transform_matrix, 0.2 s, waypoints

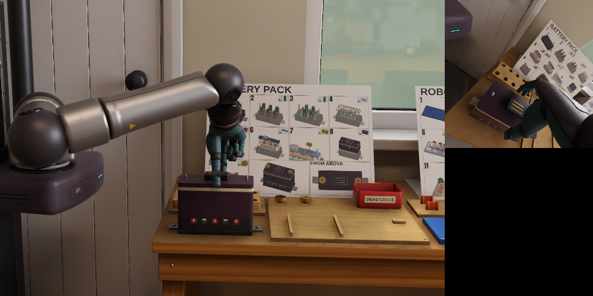R 453 6 111, 0 0 -100, -15 99 0, 86, tips 14 -4 124, 24 96 125, 6 97 125, -10 42 60, -22 40 54. Base. Camera 734 -1326 475, -20 96 -22, 98 20 1
matrix: -0.988 -0.152 -0.001 0.453 -0.152 0.988 0.003 0.006 0.001 0.003 -1.000 0.111; gripper: 0.086; thumb: 0.014 -0.004 0.124; index: 0.024 0.096 0.125; middle: 0.006 0.097 0.125; ring: -0.010 0.042 0.060; little: -0.022 0.040 0.054
base: 0.000 0.000 0.000

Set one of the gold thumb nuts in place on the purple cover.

matrix: -0.988 -0.152 -0.002 0.453 -0.152 0.988 0.003 0.006 0.001 0.003 -1.000 0.139; thumb: 0.015 -0.004 0.124; index: 0.024 0.097 0.125; ring: -0.010 0.040 0.064; little: -0.021 0.039 0.059
